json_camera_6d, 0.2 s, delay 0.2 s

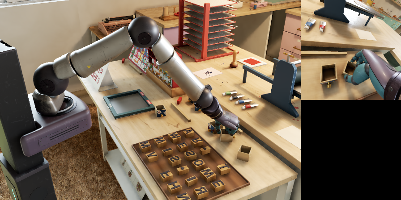R 321 134 1290, 6 72 69, 99 3 -11, 28, tips 15 16 124, 15 74 125, 6 44 68, -9 40 60, -20 40 54. Base. Camera 788, -3 -87 -49
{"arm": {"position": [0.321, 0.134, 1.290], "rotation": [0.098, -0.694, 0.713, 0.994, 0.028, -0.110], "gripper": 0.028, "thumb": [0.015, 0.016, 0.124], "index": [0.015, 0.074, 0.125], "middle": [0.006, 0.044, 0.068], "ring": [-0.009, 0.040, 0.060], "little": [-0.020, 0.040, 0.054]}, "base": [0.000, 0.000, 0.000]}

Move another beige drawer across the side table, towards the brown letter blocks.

{"arm": {"position": [0.321, 0.131, 1.288], "rotation": [0.103, -0.694, 0.713, 0.993, 0.030, -0.113], "gripper": 0.013, "thumb": [0.015, 0.029, 0.122], "index": [0.016, 0.063, 0.123], "middle": [0.006, 0.044, 0.064], "ring": [-0.010, 0.041, 0.057], "little": [-0.020, 0.040, 0.052]}, "base": [0.000, 0.000, 0.000]}
